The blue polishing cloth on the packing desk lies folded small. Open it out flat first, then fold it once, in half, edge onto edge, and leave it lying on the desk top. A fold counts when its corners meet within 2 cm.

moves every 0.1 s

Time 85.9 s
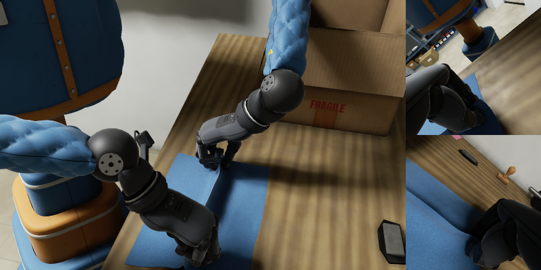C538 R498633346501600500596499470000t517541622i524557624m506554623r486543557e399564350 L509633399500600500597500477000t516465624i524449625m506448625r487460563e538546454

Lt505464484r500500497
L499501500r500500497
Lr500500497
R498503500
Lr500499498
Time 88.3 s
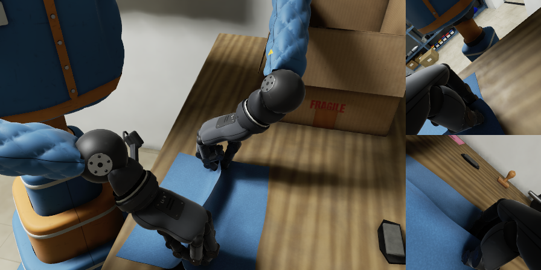C538 R496633347504600499597496474019t516529624i525564624m506565625r487540566e395565347 L509633399500600500597500476000t516465624i524449625m506448625r486457556e538546454

R499495500t500499500
hold
hold
hold
R497498501t500498500i500503500m500502500
R495498502t500496500i500504500m500503500
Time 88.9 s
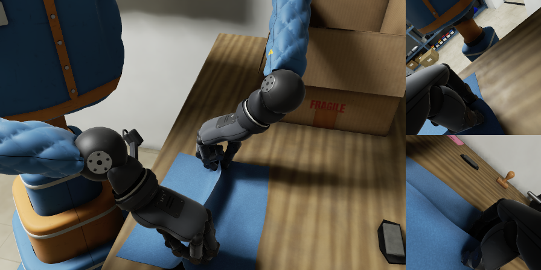C538 R495631347504600499597496474020t516528624i525565624m506565625r487540566e394564347 L509633399500600500597500476000t516465624i524449625m506448625r486457556e538546454

R496499501m500503500
hold
R499501501
R499502501
R499503500
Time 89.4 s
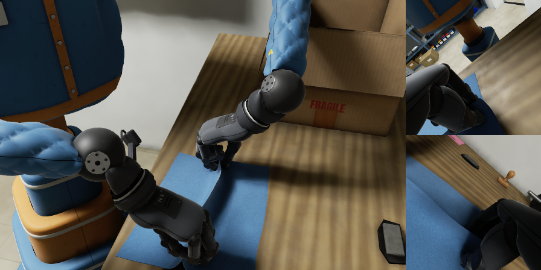C538 R495632347504600499597496474027t516525624i525568624m506568625r487540566e394565347 L509633399500600500597500476000t516465624i524449625m506448625r486457556e538546454

R498502500
hold
Rt501501499
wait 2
Rt500503500i500498500m500497500
Ri500496500m500495500
